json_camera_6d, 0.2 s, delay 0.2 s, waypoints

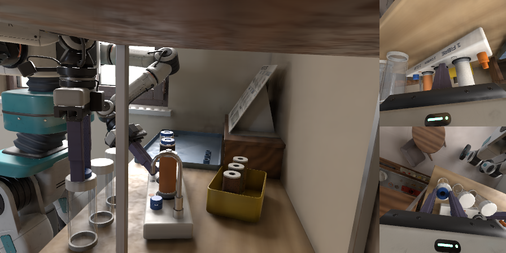R -216 87 563, -5 98 21, -10 -22 97, 39. L -112 135 871, 64 72 -27, 52 -15 84, 0. Base. Camera 381, 5 -98 -21
{"right": {"position": [-0.216, 0.087, 0.563], "rotation": [-0.994, -0.027, -0.104, -0.096, -0.218, 0.971], "gripper": 0.039}, "left": {"position": [-0.112, 0.135, 0.871], "rotation": [-0.561, 0.681, 0.471, 0.522, -0.151, 0.840], "gripper": 0.000}, "base": [0.000, 0.000, 0.000]}

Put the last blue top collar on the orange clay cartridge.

{"right": {"position": [-0.214, 0.058, 0.556], "rotation": [-0.994, -0.029, -0.110, -0.101, -0.217, 0.971], "gripper": 0.034}, "left": {"position": [-0.111, 0.138, 0.873], "rotation": [-0.571, 0.671, 0.473, 0.517, -0.153, 0.842], "gripper": 0.000}, "base": [0.000, 0.000, 0.000]}
